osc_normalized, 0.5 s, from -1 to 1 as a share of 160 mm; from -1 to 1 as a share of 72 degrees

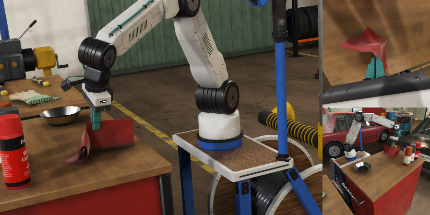R 777 251 1082, 6 -30 -95, 7 -95 30, 2. Camera 1097 1669 1493, -34 -91 -25, -93 37 -9

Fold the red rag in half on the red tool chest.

[-0.059, 0.397, -0.421, -0.154, 0.017, -0.020, 0.94]
